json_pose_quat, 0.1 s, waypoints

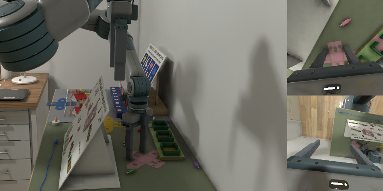R 474 -372 1217, 0 0 -100, 0 100 0, 128. L 587 -38 816, 0 0 -100, 74 68 0, 70. Base. Camera 393 -1230 1412, 17 94 -29, 99 -16 5
{"right": {"position": [0.474, -0.372, 1.217], "rotation": [0.001, 0.000, -1.000, -0.001], "gripper": 0.128}, "left": {"position": [0.587, -0.038, 0.816], "rotation": [0.001, -0.402, -0.915, 0.000], "gripper": 0.070}, "base": [0.000, 0.000, 0.000]}

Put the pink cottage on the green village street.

{"right": {"rotation": [0.001, 0.000, -1.000, 0.000]}, "left": {"position": [0.588, -0.037, 0.812], "gripper": 0.064}}
